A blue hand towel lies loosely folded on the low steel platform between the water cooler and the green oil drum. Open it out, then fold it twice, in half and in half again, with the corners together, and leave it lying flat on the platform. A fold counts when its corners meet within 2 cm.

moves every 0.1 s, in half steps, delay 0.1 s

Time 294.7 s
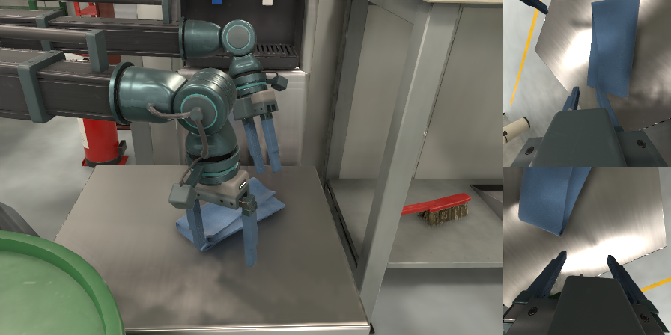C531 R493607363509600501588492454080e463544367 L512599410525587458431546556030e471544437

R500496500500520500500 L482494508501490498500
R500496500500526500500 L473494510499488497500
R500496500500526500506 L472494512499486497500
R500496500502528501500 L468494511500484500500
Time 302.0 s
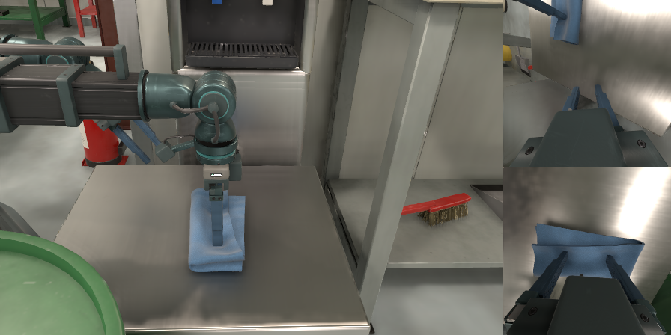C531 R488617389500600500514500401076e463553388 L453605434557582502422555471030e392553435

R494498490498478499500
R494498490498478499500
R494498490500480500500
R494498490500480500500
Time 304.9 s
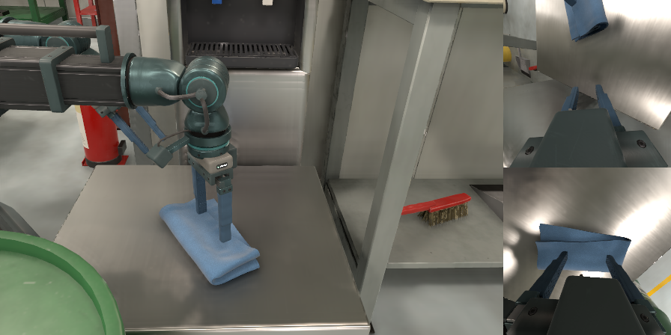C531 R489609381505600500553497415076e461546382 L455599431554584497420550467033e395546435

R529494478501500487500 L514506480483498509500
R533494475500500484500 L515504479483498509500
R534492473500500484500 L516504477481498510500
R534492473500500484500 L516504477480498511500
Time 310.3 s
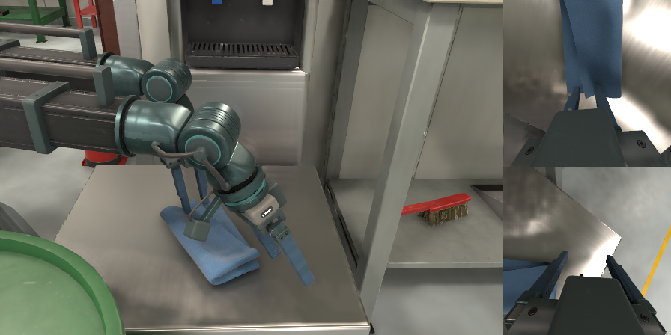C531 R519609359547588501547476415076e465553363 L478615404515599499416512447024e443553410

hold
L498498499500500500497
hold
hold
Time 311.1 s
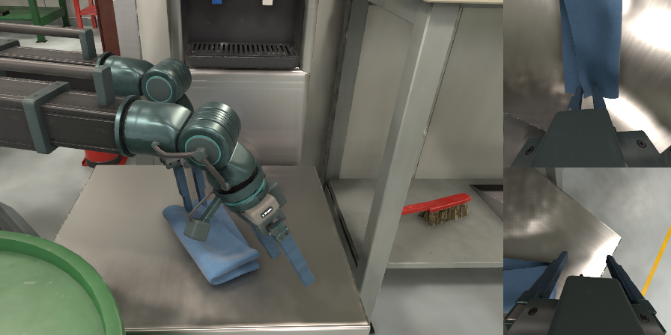C531 R519609359547588501547476415076e465553363 L477616404515599499416512447018e444553410

L500496500500500500497
hold
L498496499501500498497
hold
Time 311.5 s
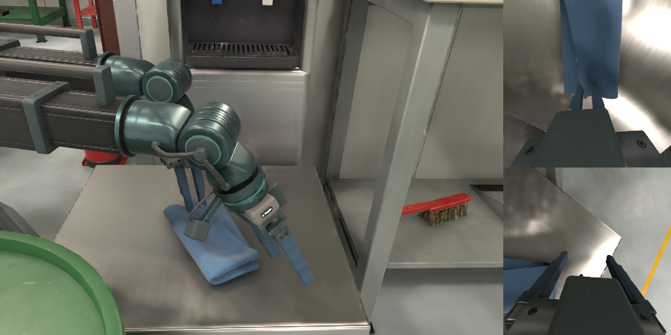C531 R519609359547588501547476415076e465553363 L477615404515599500416513447012e443553409

hold
hold
L500498500500500500497
hold
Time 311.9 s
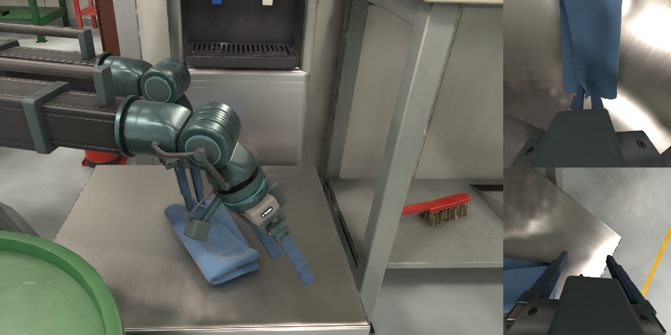C531 R519609359547588501547476415076e465553363 L477615403515599500416513447008e443553409

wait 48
L499498502500500500497
hold
hold
hold
hold
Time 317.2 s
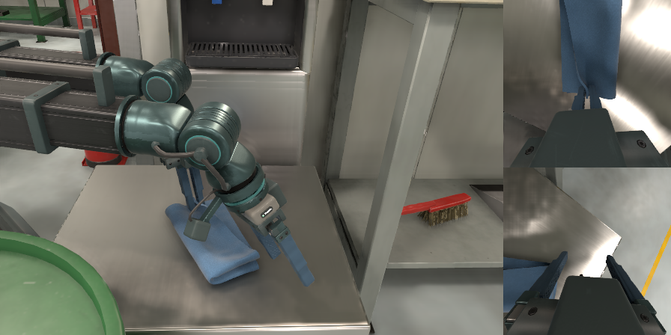C531 R519609359547588501547476415076e465553363 L477616404515599500416512447003e444553409

hold
hold
L500496500498500499497
hold
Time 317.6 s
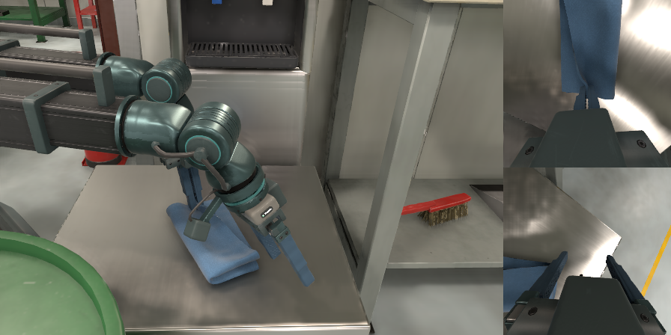C531 R519609359547588501547476415076e465553363 L477616404515599499416512447003e444553410

hold
L498498499500500500507
R499492502 L498492499
R499480502e498484499 L498480499e499484497
R497466501e498472499 L500468500e499472497
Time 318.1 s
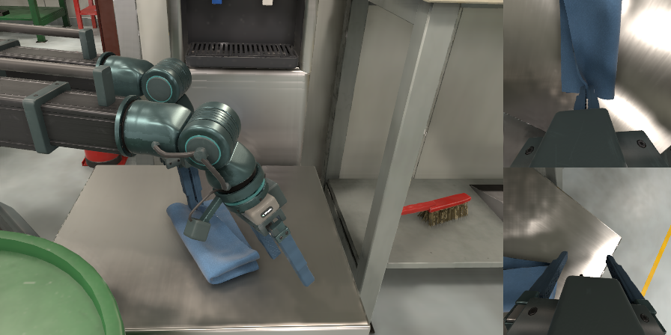C531 R519608359547588501547476415076e465552363 L477614404515599499416512447003e443552410

R498464499e499470497 L499466502e501470498
R498476499e501480498 L499476502e501480498
hold
hold
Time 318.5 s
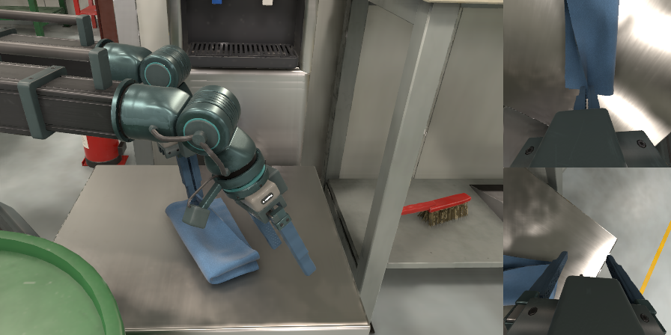C531 R519604359547588501547476415076e465548363 L477610404515599499416512447003e444548410

L500498500
L502496501
L502496504
L504496505
L504496505
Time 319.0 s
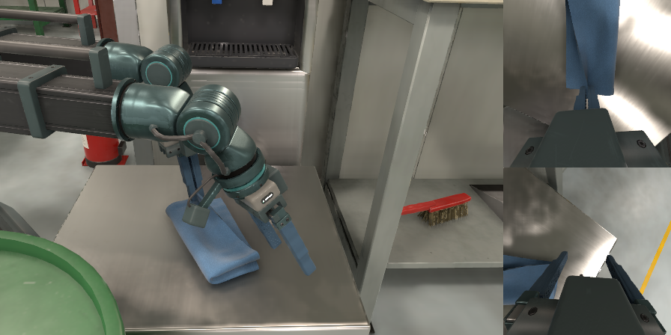C531 R519604359547588501547476415076e465548363 L478610404515599499416512447003e444548410

L505496503
L507496504
L507496504
L506496506
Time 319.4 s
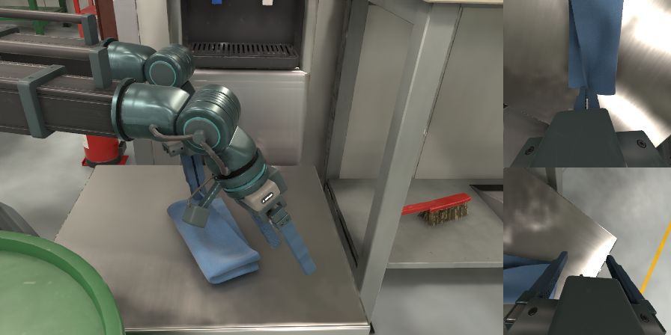C531 R519604359547588501547476415076e465548363 L480610405515599499416512447003e446548411

L506496506
L506496506
L507496504
L507496504
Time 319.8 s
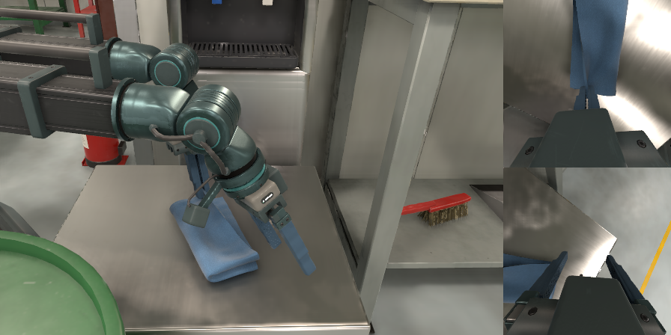C531 R519604359547588501547476415076e465548363 L481610406515599499416512447003e447548412

L505496503
L503496502
L502496504
hold
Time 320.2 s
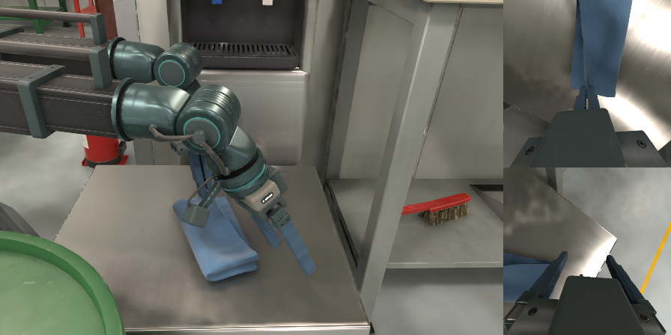C531 R519604359547588501547476415076e465548363 L482610407515599499416512447003e448548412

hold
hold
hold
L500496500501502498500
L502496501500504500500
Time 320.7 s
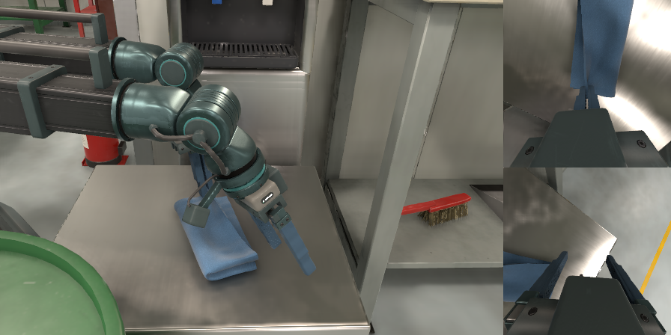C531 R519604359547588501547476415076e465548363 L483610407515599499416512447003e448548412

L503496502500506500500
L505496503500508500500
L506496501500510500500
L508496502500510500500
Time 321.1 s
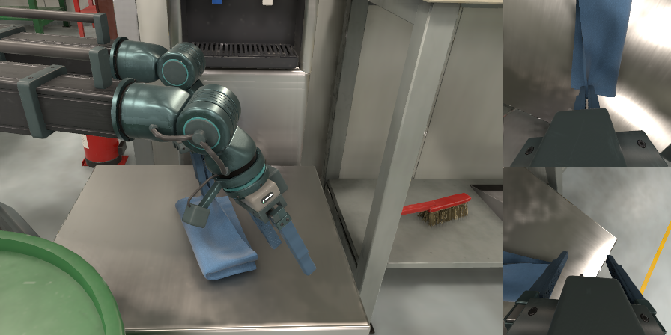C531 R519604359547588501547476415076e465548363 L484610407515599498413512452003e450548413

L507496504500510500500
L505496503500510500500
L505496503500510500500
L505496503500510500500
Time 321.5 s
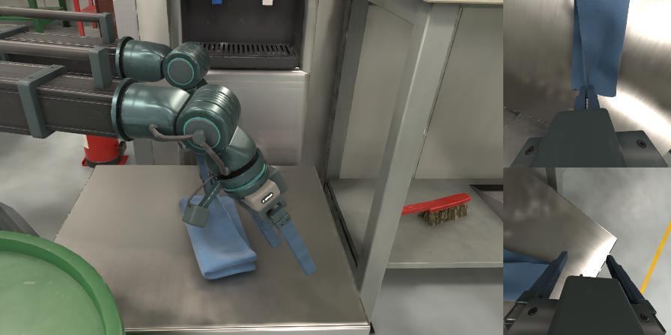C531 R519604359547588501547476415076e465548363 L485610408514599497410512458003e451548414

L503496502500508500500
L504496500500508500500
L504496500501508498500
L504496500501506498500
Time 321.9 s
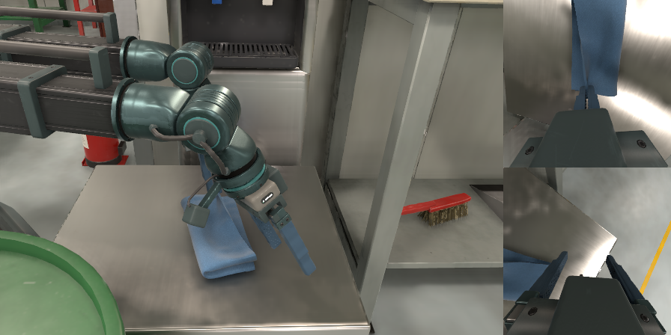C531 R519604359547588501547476415076e465548363 L487610408515599497407512464003e453548415

L502496501500504500500
hold
hold
hold
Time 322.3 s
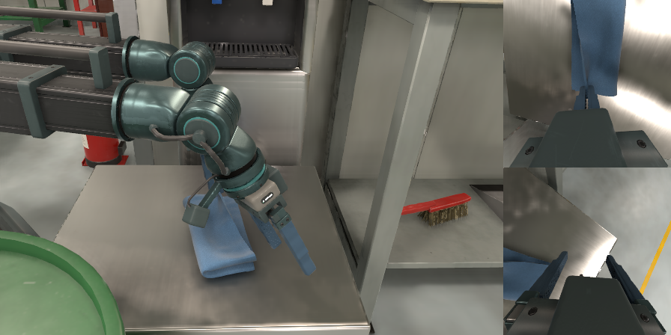C531 R519604359547588501547476415076e465548363 L487610408514599496407512465003e453548415

hold
R500500500 L498500499
R500510500e501516498 L498512499e498516499
R500522500e500526500 L498522499e500526500
R499522502e498526499 L499522502e500526500
Re498516499 L499512502e500516500
